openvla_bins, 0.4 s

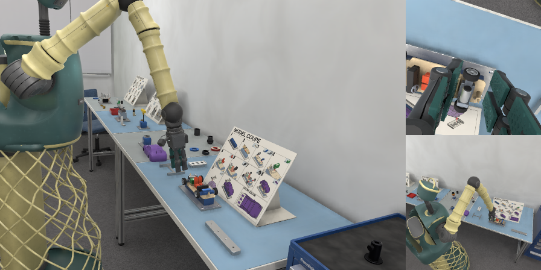R -101 127 1402, 9 94 33, -43 -26 87, 38. Base. Camera 1472, 6 -96 -26

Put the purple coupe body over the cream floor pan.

130 104 123 128 128 128 88 128 128 128
